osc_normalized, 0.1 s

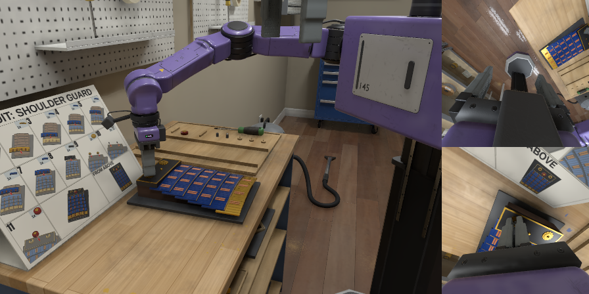R 633 -229 77, 0 0 -100, -2 -100 0, 8. L 485 157 434, 0 0 -100, 0 -100 0, 94. Base. Camera 762 610 462, -34 -87 -36, -93 36 1

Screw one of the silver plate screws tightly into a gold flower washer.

[0.000, 0.000, 0.000, -0.001, 0.001, -0.024, 0.89, 0.000, 0.000, 0.000, 0.000, 0.000, 0.000, -1.00, 0.000, 0.000, 0.000]
